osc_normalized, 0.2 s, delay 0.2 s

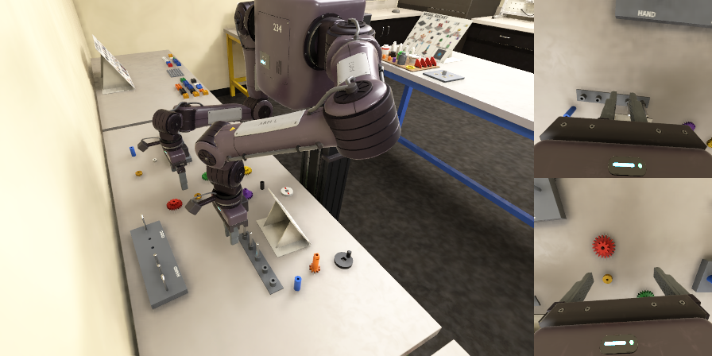R 425 -128 82, 0 0 -100, 0 -100 0, 110. L 388 233 113, 0 0 -100, 0 -100 0, 22. Base. Camera 574 739 699, -40 -69 -60, -87 50 0

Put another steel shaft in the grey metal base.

[0.000, 0.000, 0.000, 0.000, 0.000, 0.000, -1.00, -0.126, 0.051, -0.096, 0.000, 0.000, 0.000, 0.60, 0.000, 0.000, 0.000]
